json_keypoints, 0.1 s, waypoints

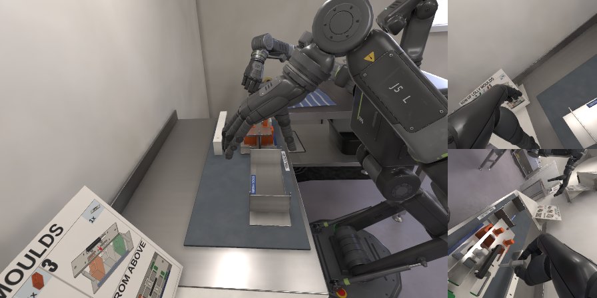R 491 -179 207, 35 2 -94, 0 100 2, 2, tips 15 35 124, 16 57 126, 6 45 64, -10 42 58, -21 42 52. L 479 379 302, 0 0 -100, -100 0 0, 96, tips 15 12 123, 21 -106 124, 4 -106 125, -13 -107 122, -28 -104 102. Base. Camera 501 747 534, 11 -84 -54, -99 -8 -8
{"right": {"points": [449.3, -181.3, 319.2, 491.0, -189.6, 206.4, 491.0, -168.1, 206.9], "thumb": [15.0, 34.5, 124.5], "index": [15.9, 57.0, 125.8], "middle": [6.1, 45.1, 64.3], "ring": [-9.8, 41.9, 57.6], "little": [-21.5, 41.7, 52.4]}, "left": {"points": [478.8, 379.0, 422.4, 420.6, 379.0, 302.5, 536.6, 379.1, 302.3], "thumb": [15.1, 12.0, 123.1], "index": [21.1, -105.7, 124.2], "middle": [4.0, -106.2, 125.3], "ring": [-12.5, -106.9, 121.5], "little": [-28.1, -104.4, 102.2]}, "base": [0.0, 0.0, 0.000]}

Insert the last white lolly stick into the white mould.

{"right": {"points": [447.6, -184.5, 301.8, 489.5, -190.8, 189.1, 489.3, -170.8, 189.7], "thumb": [15.2, 42.7, 122.3], "index": [17.0, 49.2, 123.3], "middle": [6.0, 45.0, 64.1], "ring": [-10.0, 41.4, 58.1], "little": [-20.9, 41.2, 52.7]}, "left": {"points": [478.8, 379.6, 422.3, 420.7, 379.6, 302.3, 536.7, 379.7, 302.2]}, "base": [-0.5, 0.7, 0.000]}
